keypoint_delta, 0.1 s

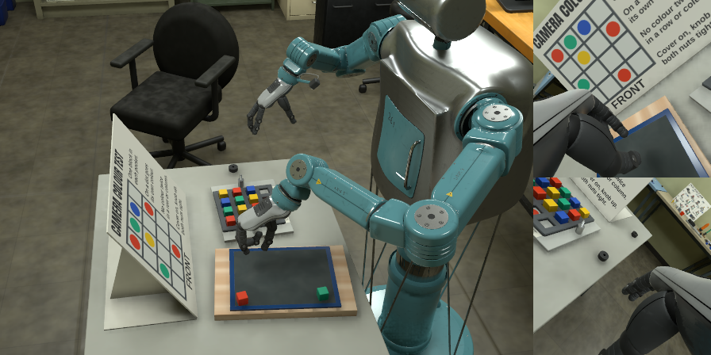R 36 947 1514, 10 99 3, -95 11 -30, 96, tips 15 -12 123, 21 106 124, 4 106 125. L -9 937 996, 0 100 0, 96 0 29, 13, tips 15 -27 124, 15 -67 126, 6 -43 74. Base. Camera 1024, 1 60 80, 100 -2 0

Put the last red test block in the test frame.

R500500500500500500500500500t500500500i500500500 L492500449505500503496500499t500500500i500500500m500500500 B500500500
